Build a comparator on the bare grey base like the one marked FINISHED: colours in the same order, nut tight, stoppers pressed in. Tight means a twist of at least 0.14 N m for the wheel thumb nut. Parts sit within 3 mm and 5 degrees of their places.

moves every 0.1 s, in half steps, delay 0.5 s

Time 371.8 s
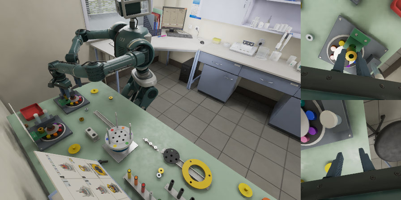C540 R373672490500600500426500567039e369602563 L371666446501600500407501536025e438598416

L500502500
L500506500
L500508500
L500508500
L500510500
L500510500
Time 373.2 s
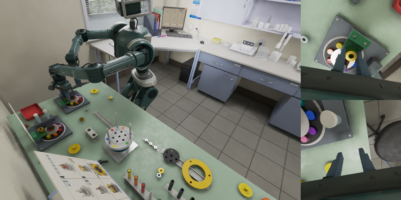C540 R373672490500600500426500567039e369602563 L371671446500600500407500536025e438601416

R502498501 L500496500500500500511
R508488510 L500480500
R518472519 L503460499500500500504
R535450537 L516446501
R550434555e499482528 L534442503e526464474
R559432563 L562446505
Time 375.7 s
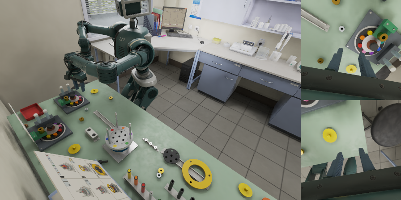C540 R392652509499600500426500567039e369590580 L398651447500600500407500536040e457591402

done
